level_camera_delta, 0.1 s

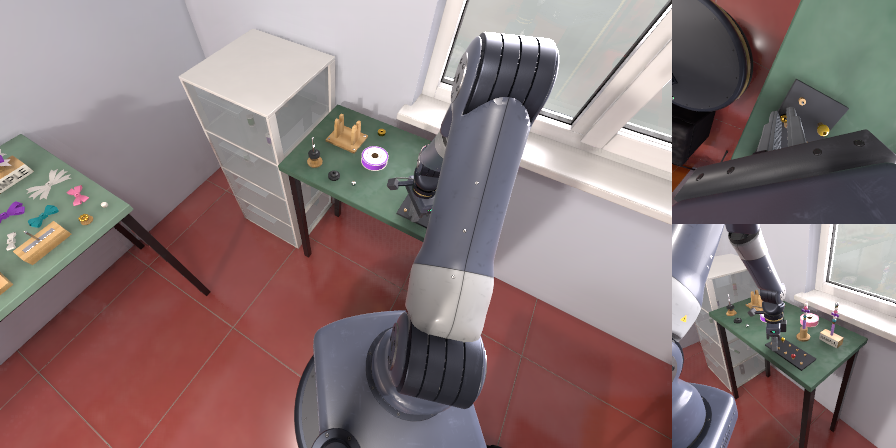R 231 734 491, 0 100 0, -22 0 98, 11. Base. Camera 755, 0 85 53, 100 0 0

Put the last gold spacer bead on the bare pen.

R501486501500500500496 B500500500
